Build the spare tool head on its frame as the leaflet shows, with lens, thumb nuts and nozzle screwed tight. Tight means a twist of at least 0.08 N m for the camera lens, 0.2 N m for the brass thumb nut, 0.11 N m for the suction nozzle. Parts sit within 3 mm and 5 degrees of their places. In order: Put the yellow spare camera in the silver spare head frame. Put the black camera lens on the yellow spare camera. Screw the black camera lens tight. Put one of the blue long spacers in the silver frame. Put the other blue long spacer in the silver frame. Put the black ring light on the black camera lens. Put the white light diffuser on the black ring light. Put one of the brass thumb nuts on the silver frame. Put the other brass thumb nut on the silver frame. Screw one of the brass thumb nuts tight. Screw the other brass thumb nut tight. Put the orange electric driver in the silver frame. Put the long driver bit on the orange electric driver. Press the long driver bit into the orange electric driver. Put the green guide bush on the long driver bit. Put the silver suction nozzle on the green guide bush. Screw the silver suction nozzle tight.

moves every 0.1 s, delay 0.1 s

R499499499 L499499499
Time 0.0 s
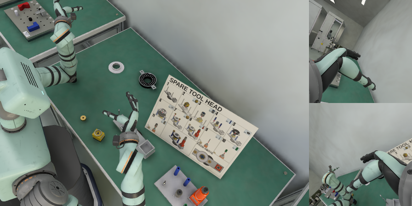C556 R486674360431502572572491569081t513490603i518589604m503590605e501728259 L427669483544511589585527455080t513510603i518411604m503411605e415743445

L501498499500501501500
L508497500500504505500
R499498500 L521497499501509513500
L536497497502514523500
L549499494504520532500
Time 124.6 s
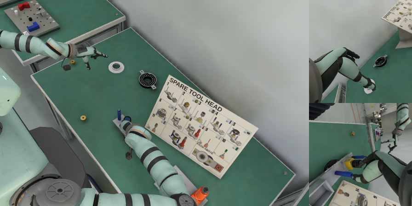C556 R499735367531589533427500568015t513520604i513559605m506536562e533671276 L456717443544589510421543457060t513511603i513412604m505464563e345677428

Re490533488
Re488536488
Re485537490
Re485533492
hold
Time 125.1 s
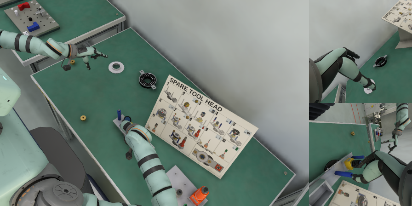C556 R499735367531589533427500568015t513520604i513559605m506536562e528688270 L456717443544589510421543457060t513511603i513412604m505464563e345677428

R500499499
hold
hold
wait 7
R498494497t500495500i500506500
R496488496500501500500t500493500i500507500
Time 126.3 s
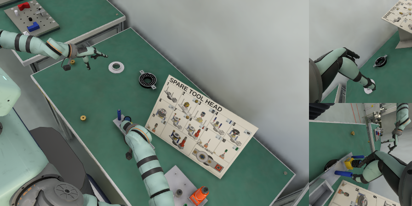C556 R499735367531589533427500568015t513520604i513559605m506536562e526692269 L456717443544589510421543457060t513511603i513412604m505464563e345677428

R496481499499503501500
R497474503498506502500
R500470511497510504500
R503470519496513505500e505489527
R505471523496514506500
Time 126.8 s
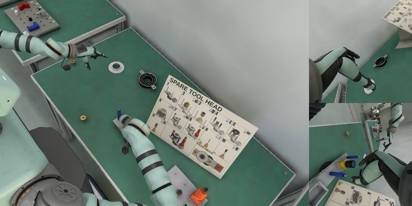C556 R498724368531591528433500575025t513513604i513565605m506536562e528687273 L456717443544589510421543457060t513511603i513412604m505464563e345677428

R506471523496515506500
R505474520497513505500
R504478516498511505500
R503484510499508503500
R502490505500504502500
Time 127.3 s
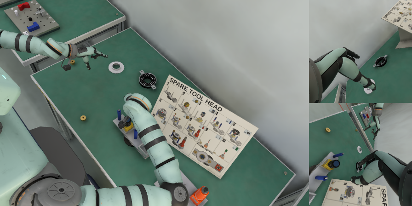C556 R500710380526596513454500589026t513513604i513566605m506536562e530679288 L456717443544589510421543457060t513511603i513412604m505464563e345677428

R501495501
R500498499
hold
hold
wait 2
B501500500
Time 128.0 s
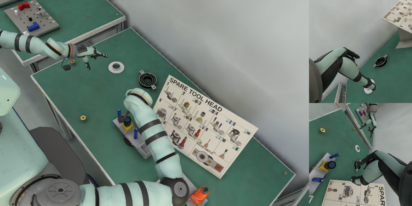C556 R501708382525596512457500590026t513513604i513566605m506536562e530677290 L456717443544589510421543457060t513511603i513412604m505464563e345677428

B509496500
B522490499
B532486499
B533485499
B524489499
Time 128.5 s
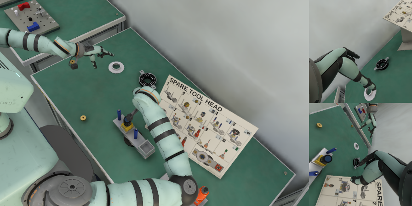C556 R511708385526596512457500591026t513513604i513566605m506536562e539678292 L466717446544589510421544457060t513511603i513412604m505464563e354677431

hold
hold
hold
hold
hold
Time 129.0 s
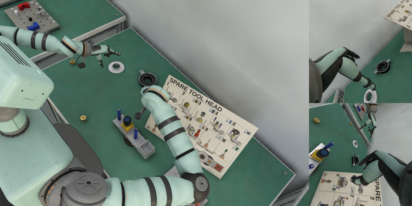C556 R514707385526596512458500591026t513513604i513566605m506536562e545677294 L469716447544589510421544457060t513511603i513412604m505464563e360677432

hold
hold
hold
hold
hold
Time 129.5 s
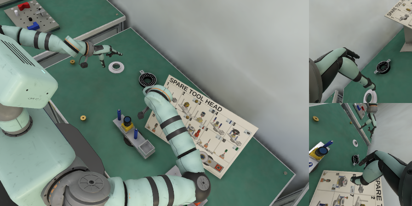C556 R517708386525596512458500591026t513513604i513566605m506536562e545678294 L472717448543590510421543457060t513511603i513412604m505464563e360677433

hold
hold
hold
hold
R499499498
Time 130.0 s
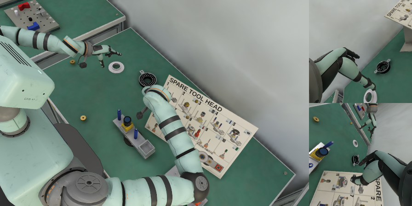C556 R516708386525596512458500591026t513513604i513566605m506536562e545678294 L471717448543589510421543457060t513511603i513412604m505464563e360677433

R499503498e502501500 L499503498e501510499
R499511499e505504501 L499511499e501522498
R500519500e506511502 L500519499e501529499
R501524500e506516502 L501524499e501533498
R501525499500500501500e506518502 L501525499500500500500e501533498
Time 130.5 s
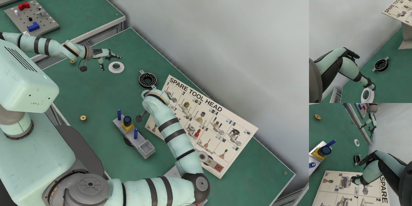C556 R516715386525596512458500591026t513513604i513566605m506536562e546680295 L471724448543590510421543457060t513511603i513412604m505464563e360685432

R500522498e506518502 L500522499e501530499
R499520498e506518503 L500519498500500500500e501528500
R499519498e506518504 L499519498e501526500
R499519499e506518504 L499519499e501527500
R500517499e507517504 L500517499e501526500
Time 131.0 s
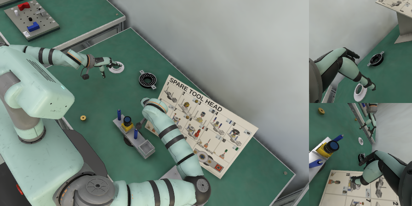C556 R516729386524596512458500591026t513513604i513566605m506536562e550690296 L471738448543590510421543457060t513511603i513412604m505464563e360701431

R500515499e507515504 L500516499e501525501
R499511498e508512504 L500511499e500522501
R499504498500500499500e506504503 Le500515500
Re502499502 L499498498
L499497498501500499500
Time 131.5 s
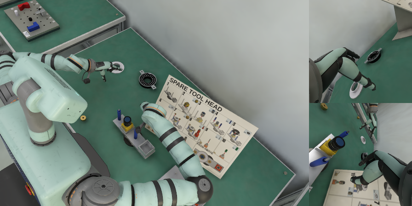C556 R516735386525596512458500591026t513513604i513566605m506536562e554697298 L472744448543590510421543457060t513511603i513412604m505464563e360713431

L499499498
hold
hold
hold
hold
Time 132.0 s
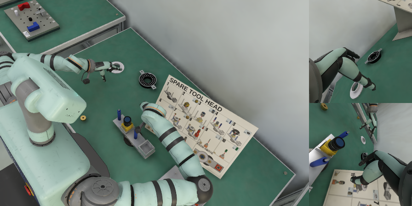C556 R516735386525596512458500591026t513513604i513566605m506536562e553696298 L471744448544589510421544457060t513511603i513412604m505464563e360714431

hold
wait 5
L500499499t500497501i500501500
R498499499502501502500 L503499501499500500500t500490501i500506501
R497500499504502504500 L507500504498500500500t500489501i500512501
R495502500506504505500 L513502509496500500500t500488501i500511500
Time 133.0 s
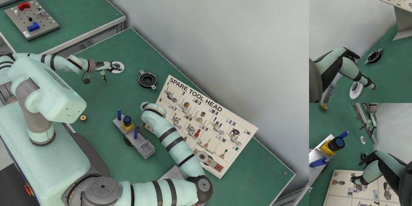C556 R516735386524596513458499591026t513513604i513566605m506536562e553697297 L472744448544589510421544457056t513508604i513416605m505464563e360714431

R493504501508506507500 L520503514494500500500t500489500
R493504503509508509500 L528505519491500501500t500488500i500507499
R493504505510510509500 L533506524489501502500t500496500i500500499
R492504507511511509500 L537506527488502503500t500495500i500507500m500500499
R493503508510512508500 L537505527487502505500t500501500i500502500
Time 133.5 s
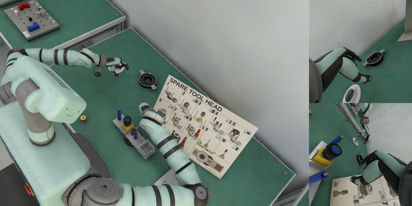C556 R512737388513596524472480594026t513513604i513566605m506536562e552707294 L484747457543590497420536452032t513491605i513429605m505464563e374713439

R495503510509514508500 L535503526487502507500t500498500i500506500
R496503511508514508500 L532502524487503508500t500497500i500503500
R496502512507515507500 L529503520488505509500t500495500i500506500
R497501514507515507500 L526503518489505509500t501486498i501513498m500500498
R499501516506515507500 L521507514491505507500t500500499i500501500m500500501
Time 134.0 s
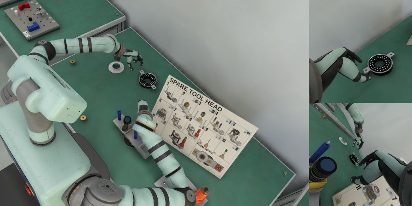C556 R509739395506593536501464593026t513513604i513566605m506536562e544722296 L503751471530591471414513451026t513488605i513435605m505464562e401708446

R500500517505516507500 L515511509493504505500t500501500i500496500m500500501
R501500518504516506500 L508511504496502503500
R501500518504516506500 L503509500499500502500
R502499519504516507500 L500505499t500501500
R503499521503516507500
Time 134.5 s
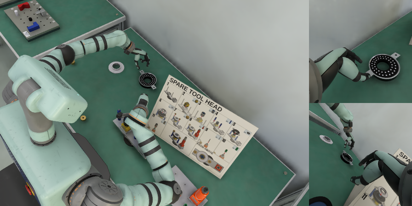C556 R509740406505590542533459585026t513513604i513566605m506536562e533734305 L510756476520589458410499455025t513487604i513435605m505464562e419710443

R505500522502516507500e480506526
R506501522502516507500e481504526
R506501522502516508500e481501525
R507502524502516508500e487494526
R509503525502515509500e492488526
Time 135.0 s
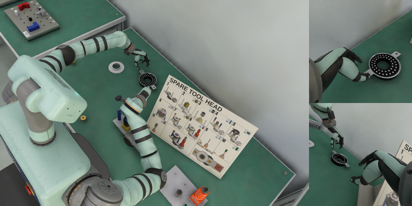C556 R512741418504590544563463569026t513513604i513566605m506536562e522738318 L510757476520589459411499455025t513487604i513434605m505464562e419710443

R511505526501513510500e491487526
R514507527499512512500e490486526
R516510528498510514500e491483526
R518512528498507515500e493480525
R519514527498505515500e495476524
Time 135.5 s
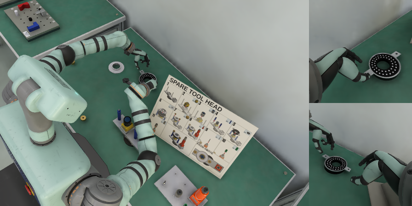C556 R518746434496590543584480551026t513513604i513566605m506536562e516731332 L509757476520589459411499455025t513487604i513434605m505464562e419710443

R516516521499504512500e496478520
R512516515500503509500
R507513508500501505500
R503509502500500502500
R501504499
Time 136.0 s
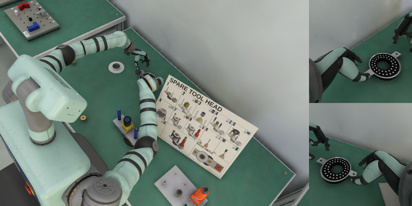C556 R525755445480589540589500545026t513513604i513566605m506536562e513722341 L510757476520589459411499455025t513487604i513434605m505464562e419710443

hold
hold
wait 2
R500498498 L500497498
hold
R500498498
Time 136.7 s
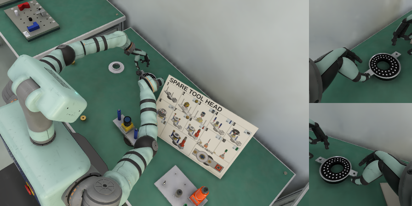C556 R525757445480589540589500545026t513513604i513566605m506536562e513722341 L510757476520589459411499455025t513487604i513434605m505464562e419710443

hold
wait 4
R498503500 L500503496
R497509502e499495504 L500508494
R497513503e500493506 L501512494
R497514503e498492507 L501514494501500499500
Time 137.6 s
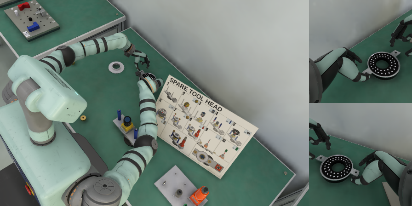C556 R524760446480589540589500545026t513513604i513566605m506536562e512722342 L510760475520589459411499455025t513487604i513434605m505464562e419711442

R497512502e495492507 L501513494
R498509502e494492507 L501510494
R497506502e494492508 L501506493
R497502503e494492508 L502502493
R497498503e493490508 L503498493
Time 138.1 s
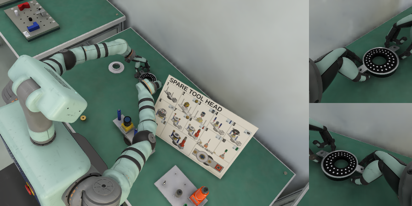C556 R523766449480589540589500545026t513513604i513566605m506536562e511718345 L511766472521589460411500455025t513487604i513434605m505464562e420715441

R497498503e493490508 L502497493
R497497502e493491508 L502497494
R497498501e493493507 L502498494
Rt502501501i500499500 Li500502500
R498498500t503502501
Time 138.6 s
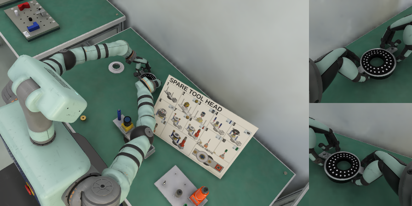C556 R522766451480589540589500545028t510512604i512567605m506536562e508714348 L512766471521589460411500455027t510488604i512433605m505464562e420715441

Rt504502501 Lt503495500i502505500
Ri501498500 Lt503488499i502511499m500500498
R497497499t504510499i501492499m500500499 L501498496t504483498i503517498m500500497
R497494499t504517497i502484497m500500498 L501495495
R497491498t505525495i503477495m500500497 L501491495t504489499i502512499m500500497
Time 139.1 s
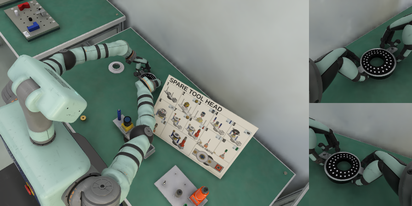C556 R522766451480589540589500545027t508512604i512566605m506536561e508714349 L512766471521589460411500455021t509483604i512436605m505464560e420715441

R496484496t507520497i503481497e510494498 L499484492t504495499i502506499m500500497
R493479494t507514498i503487498m500500497e515494495 L497479489t505498500i501503500
R487477488t507504500i501496499m500500497e517501489 L492478483499499500500t507499500i501501500m500500497
R482478481501499501500t507501501i501499500e518508484 L487479476t507500500i501500500
R477481476501498501500t507498501i501500500m500500497e517511482 L482481470t506500500m500499499
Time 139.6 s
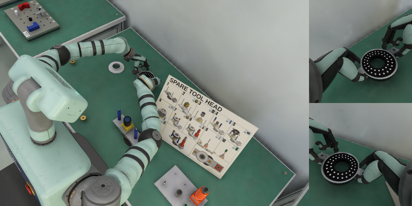C556 R520758447480589540589500545012t506522603i513557604m506536557e516714345 L509758467521589460411500454021t507484604i512436605m505464556e413712444

R475483472t507497501i501501500m500501498e514512482 L478483466499499500500t506500501i501499500m500500501
R474484471500498501500t507496501i501502500m500501500 L477485465499498500500t506500501m500500503
R475484471500497500500m500500502 L477484465i501499500
R475485471t507497501i500502501m500500503 L476485465499499500500t507499501m500500503
R475485471500499501500m500500503e505509488 L477485466499499500500
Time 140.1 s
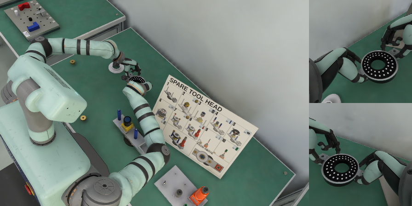C556 R508750431479589540588499548018t505518603i513560605m506537556e524721334 L497750450522590461413501452025t505487604i513434605m505463558e395704447

R476486471500498501500t508501501i500499500 L478485467499499500500t508498500i500501500
R478486473m500500502 L479486469498498500500m500500501
R481488477t508498501i500503500 L482488474t508499500
R486491481500499500500t502496500i499505500m499500504 L485491480t502501500i500499500m500500503
R491493487 L490494486
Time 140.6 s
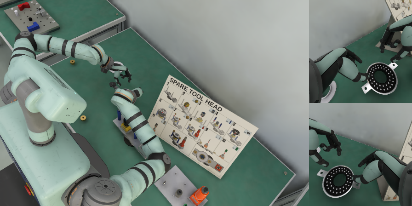C556 R497744417477589540586499550020t513517604i513562605m506537559e526726328 L486743435523589461414500449023t512485604i513435605m505463560e382697446

R496495493t500497500i500503500 L496496493500500500500i500499500m500500502
R499498497m500500501
hold
hold
hold
Le500516497
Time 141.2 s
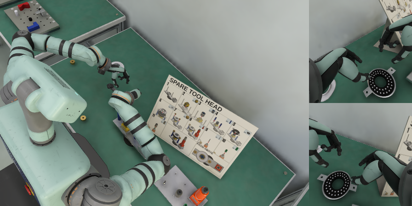C556 R495743415477589540586499551026t513513604i513566605m505537563e526728327 L484742433523589461414500449025t512486604i513434605m505464562e380696445

Le499529494
L500499498e500534492
R500498499 Le502536491
Le503536489
Le503525491
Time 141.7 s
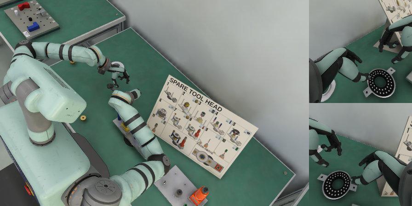C556 R495742415477589539586499551026t513513604i513566605m505537563e526728327 L484742433523589461414500449025t512486604i513434605m505464562e380709442

hold
hold
hold
hold
R496500499498494498500 L502500499501507500500
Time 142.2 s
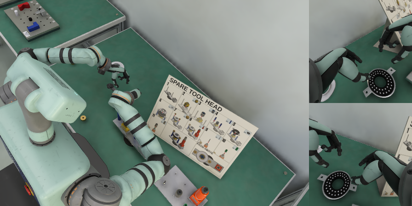C556 R495742415477589540586499551026t513513604i513566605m505537563e525727327 L484742433523589461414500449025t512486604i513434605m505464562e380715440

R492502499495488496500 L504501498502515501500
R491503499493485495500 L506502498503519501500
R490503499493484494500 L507502498503520501500
R489504499493483493500 L507503497502522501500
R488504499493482493500 L507503497502523501500
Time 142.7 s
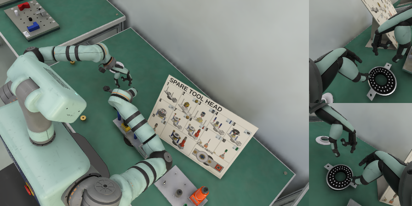C556 R491745415478594524571498570026t513513604i513566605m505537563e527724329 L487744433510591459403500478025t512486604i513434605m505464562e386715441

R488504499493481492500 L507504497503523500500
R487504500494481492500 L508504496503523500500
R487504500494481492500 L508504496502522500500
R487504500495482491500 L507504496502522500500
R486504500496482491500 L507504495502521500500
